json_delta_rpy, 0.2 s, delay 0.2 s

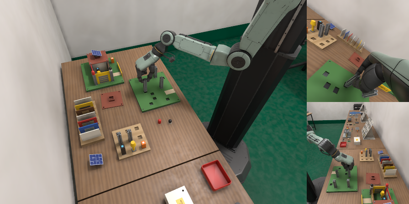R 287 -457 910, 3 -2 -100, 82 -57 3, 3, tips 19 41 148, 21 72 150, 8 54 76, -13 51 67. Base. Camera 914 95 1675, -52 -41 -75, -63 78 1

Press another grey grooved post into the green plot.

{"arm": {"position": {"x": 0.1, "y": -0.1, "z": -4.1}, "grip": 0.00}}
